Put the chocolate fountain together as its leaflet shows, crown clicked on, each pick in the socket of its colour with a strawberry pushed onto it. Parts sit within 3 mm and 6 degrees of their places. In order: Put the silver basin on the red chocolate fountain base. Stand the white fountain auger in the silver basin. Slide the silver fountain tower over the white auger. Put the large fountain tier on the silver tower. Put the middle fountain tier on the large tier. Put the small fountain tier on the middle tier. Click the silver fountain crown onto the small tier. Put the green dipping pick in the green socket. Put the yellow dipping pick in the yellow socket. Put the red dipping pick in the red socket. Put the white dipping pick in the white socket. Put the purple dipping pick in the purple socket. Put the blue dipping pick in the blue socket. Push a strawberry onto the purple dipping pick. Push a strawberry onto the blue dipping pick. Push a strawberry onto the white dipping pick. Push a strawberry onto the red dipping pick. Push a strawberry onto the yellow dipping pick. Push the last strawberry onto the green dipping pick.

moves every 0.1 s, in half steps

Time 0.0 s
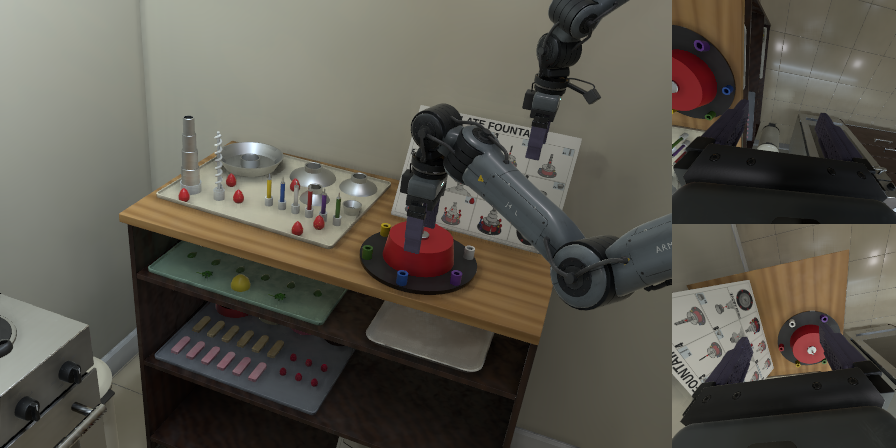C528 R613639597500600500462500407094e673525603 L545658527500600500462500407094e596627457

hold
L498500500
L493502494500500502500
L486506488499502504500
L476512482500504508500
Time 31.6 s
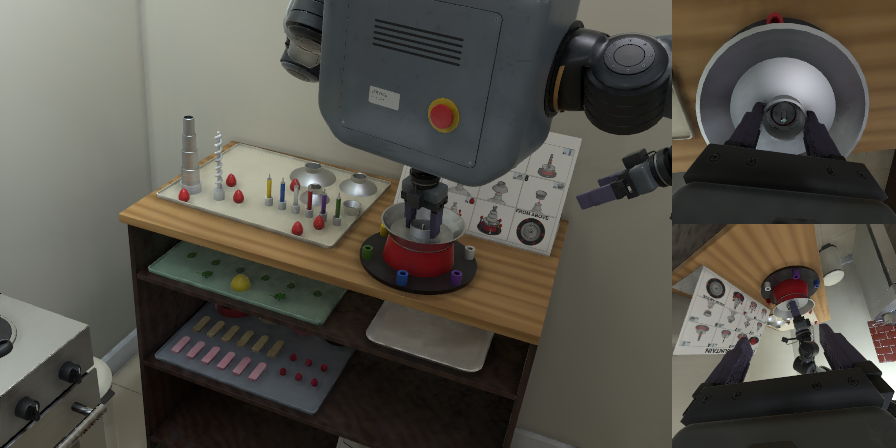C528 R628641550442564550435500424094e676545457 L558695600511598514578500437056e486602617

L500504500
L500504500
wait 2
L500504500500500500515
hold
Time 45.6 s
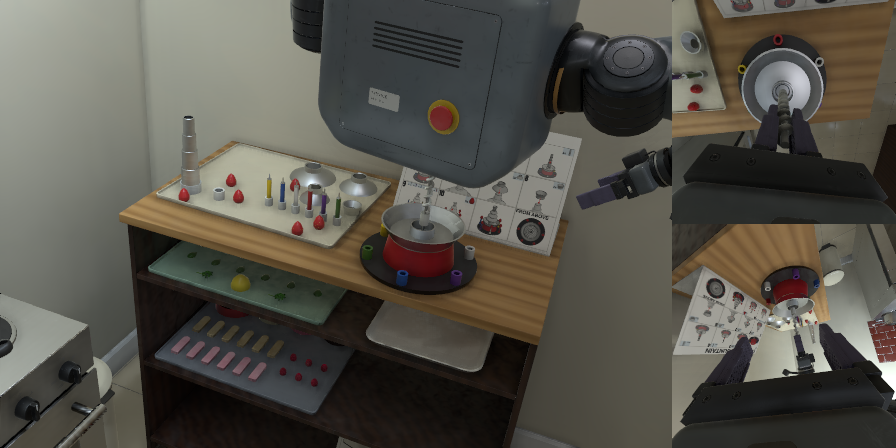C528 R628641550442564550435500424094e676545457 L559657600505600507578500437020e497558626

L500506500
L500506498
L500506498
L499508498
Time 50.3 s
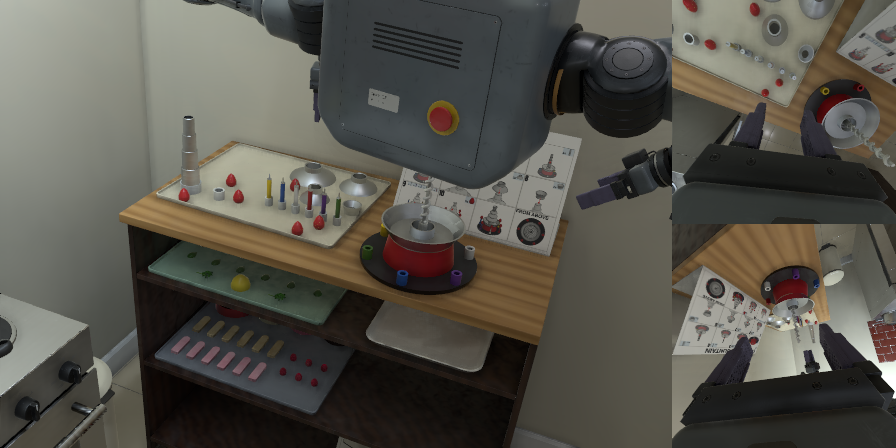C528 R628641550442564550435500424094e676545456 L501643630502600509599499484050e432563600

L476502513500494500500
L477502511500494500500
L477502511500494500500
L476502513500494500500
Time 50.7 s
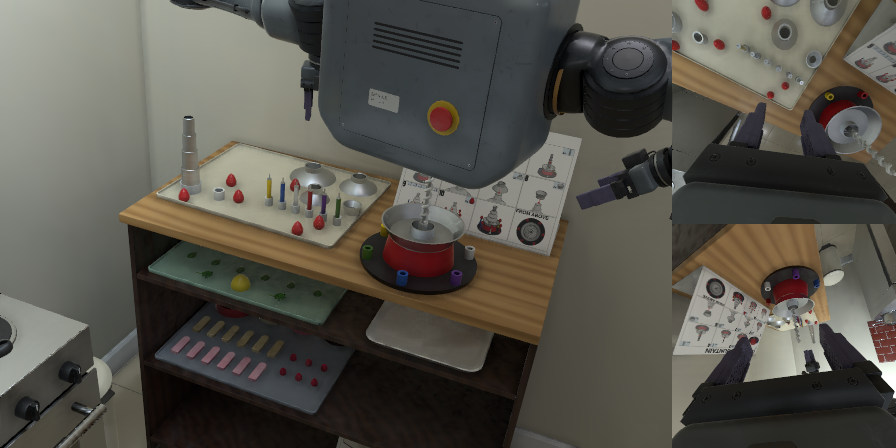C528 R628641550442564550435500424094e676545457 L495643633502600509600499490050e429564597

L463502518502492500500e484502482
Re500500500 L437506530502486500500e476500470
L419508538500482500500
L406506541500482502500
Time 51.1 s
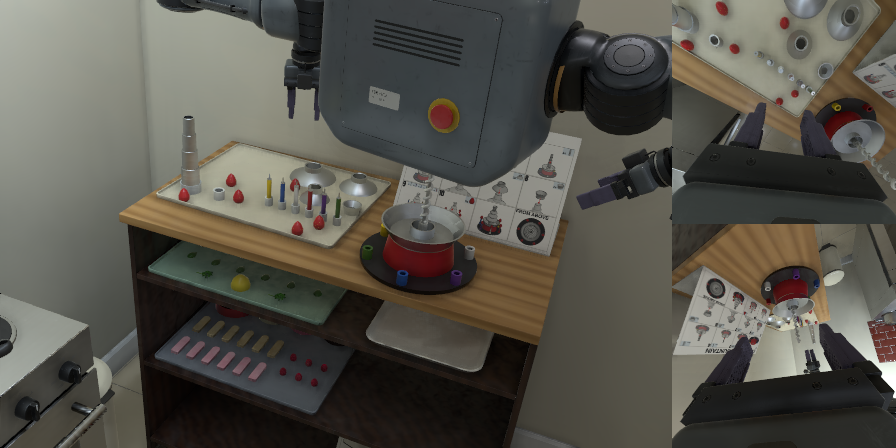C528 R628641550442564550435500424094e676545457 L482645639500600509600500500050e425565591

L412502540500482500500
L418506540500482500500
Re500498500 L416506539502484500500e488490481
L412506540502484500500e489486485
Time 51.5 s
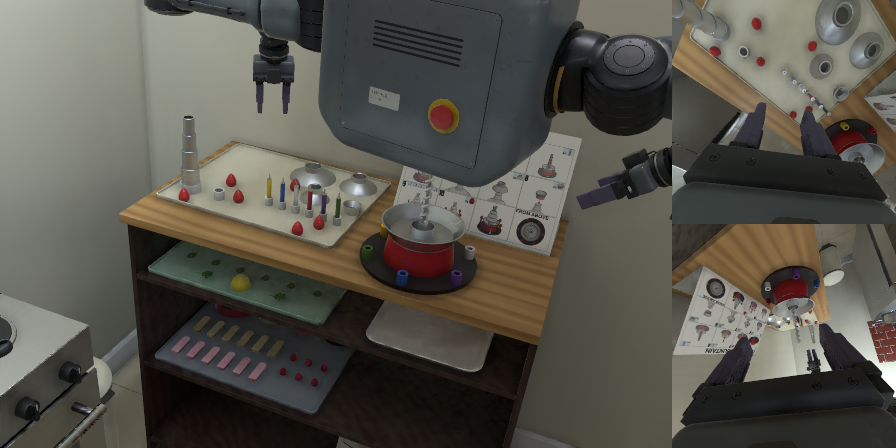C528 R628641550442564550435500424094e676545457 L463646648500600509599499513050e421565585

Re499498504 L411506538500482500500e496488491
L412504538500482500500
L413506537500484500500
L412506540502484500500
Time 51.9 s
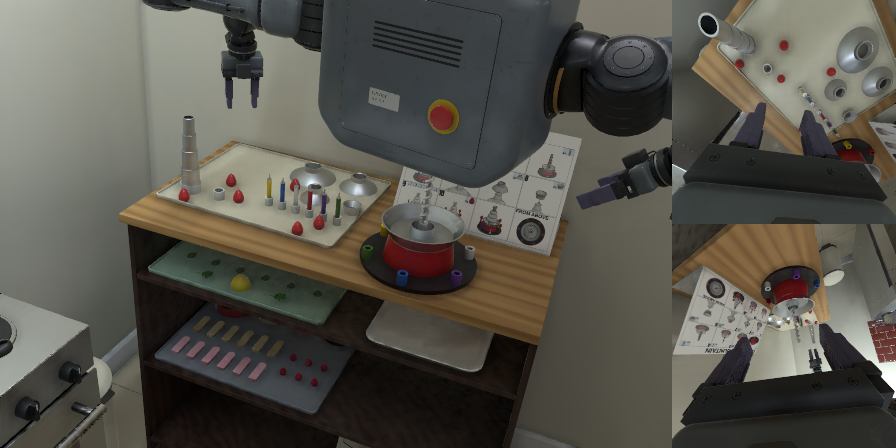C528 R628641550442564550435500424094e676545457 L443647657499600508597499526050e420563584

L410506540501482502500
L412508538500482502500
L413510537500484500500
L411510536502484500500
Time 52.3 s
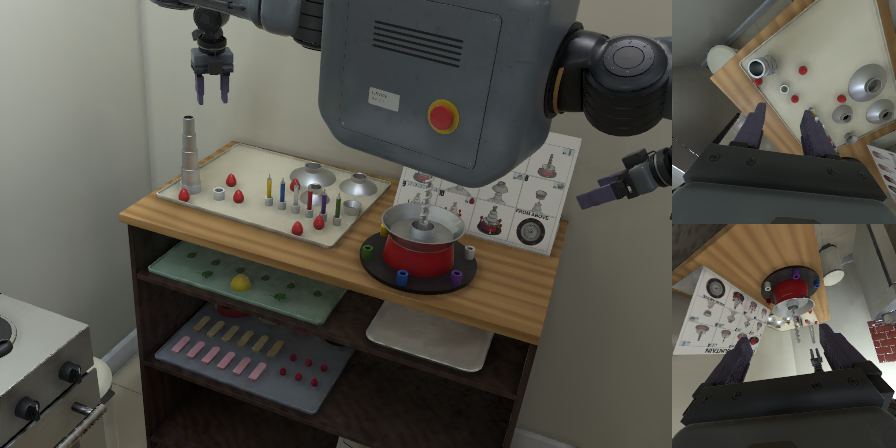C528 R628641550442564550435500424094e676545457 L424649665498600508592499538050e423563589

L421516530501484502500
L443528523500488502500
L468538515500494500500
L486536507
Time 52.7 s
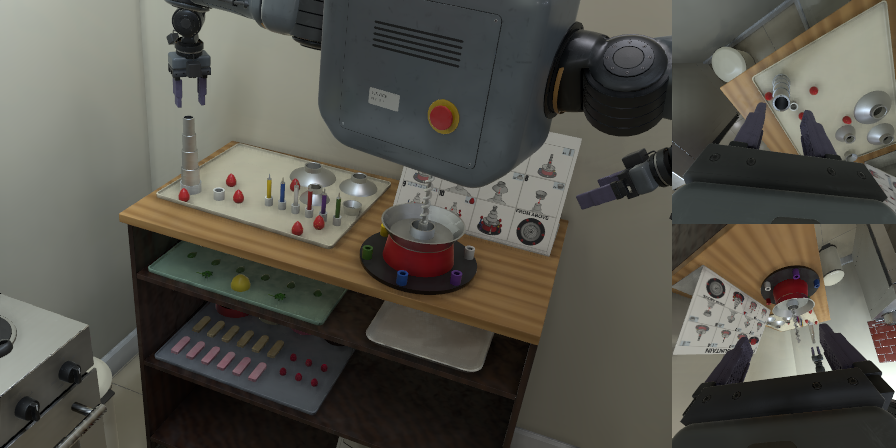C528 R628641550442564550435500424094e676545457 L411654670497600508589499546050e429566596

L496526501
hold
hold
hold
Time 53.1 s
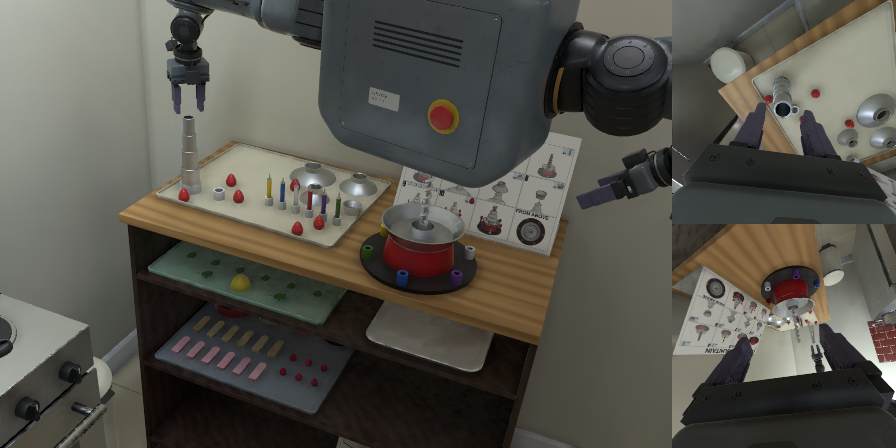C528 R628641550442564550435500424094e676545457 L410658671497600508589499546050e429566597

hold
L500506500
L500514500
L500522500500498502500
L498528501
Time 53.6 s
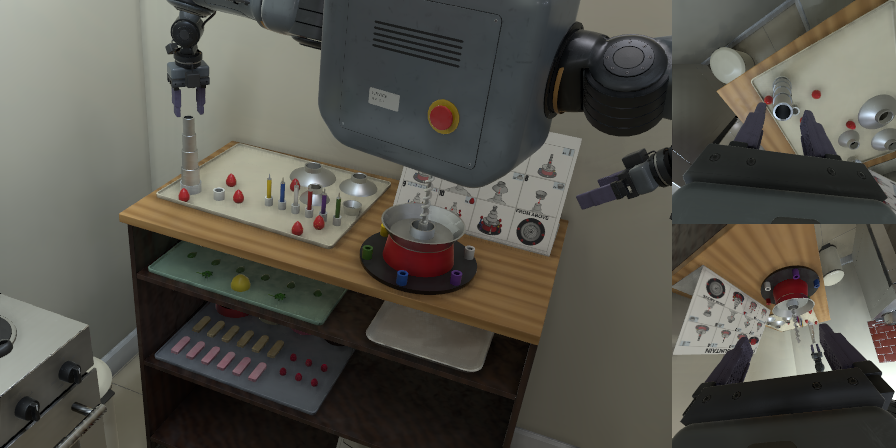C528 R628641550442564550435500424094e676545457 L410661671496600508589500547050e430567598

L498536501
L500540500
L498536500
L500526502
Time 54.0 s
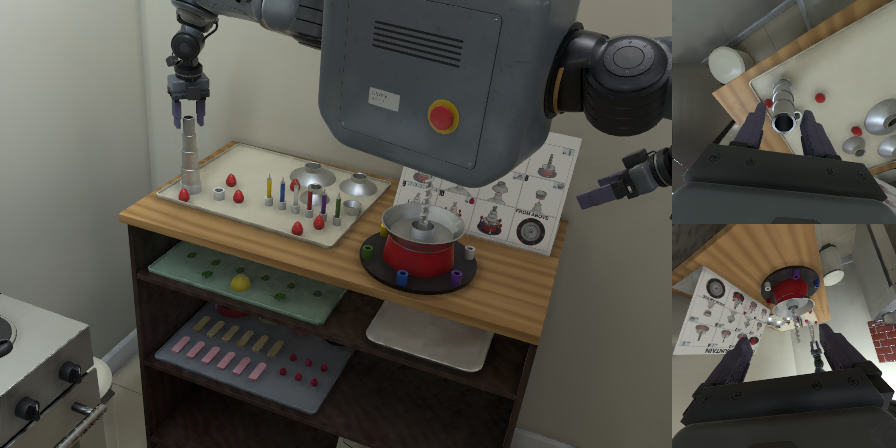C528 R628641550442564550435500424094e676545457 L410669671496600508588500547050e432569600

L500518502
L500514502
L500508500500500502500
hold
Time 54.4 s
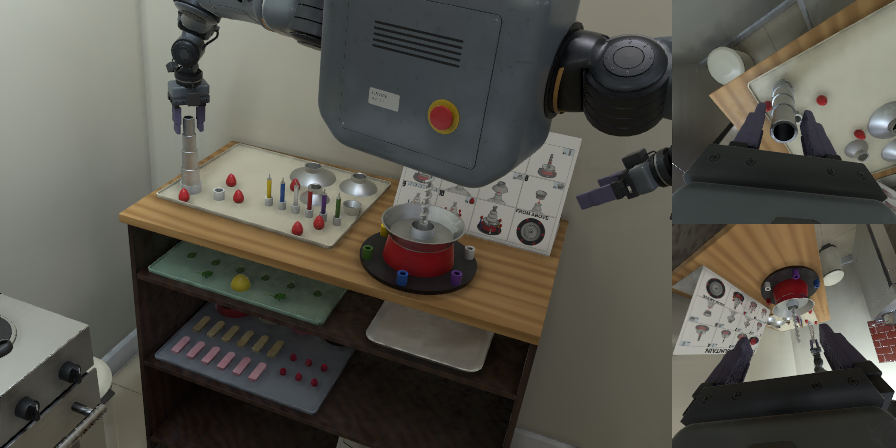C528 R628641550442564550435500424094e676545457 L410672671496600508588500547050e434571601

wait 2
L500500500500500500460
L500500500500500500460
L500500500500500500460
hold
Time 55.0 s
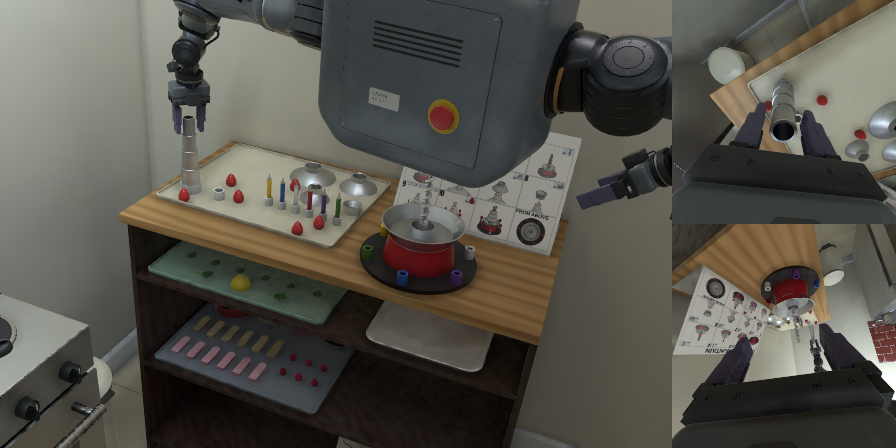C528 R628641550442564550435500424094e676545457 L410672671495600508588501547049e434571601

hold
L500500500500500500460
hold
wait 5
R500496500 L500496500
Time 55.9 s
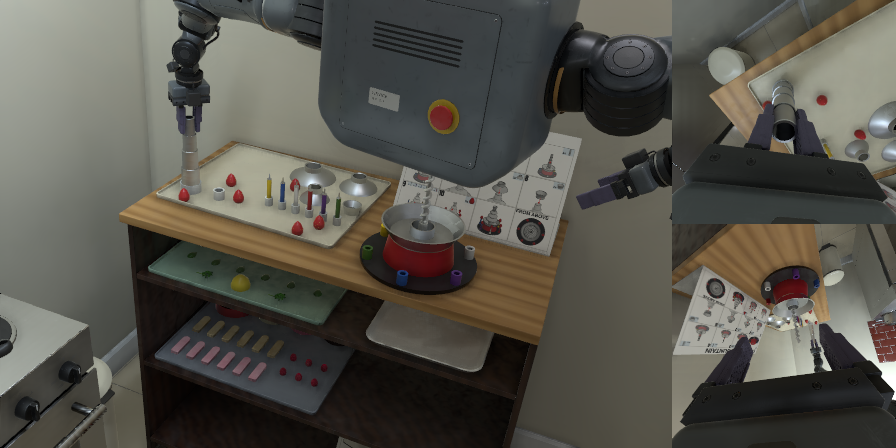C528 R628641550442564550435500424094e676545457 L410672671495600508588501547030e434571601

R500486500e500490498 L500486500e500484500
R500472500e500474498 L500470502e500468500
R500458502e499462498 L498456501e498460500
R500454500e499462494 L500452500e497460497
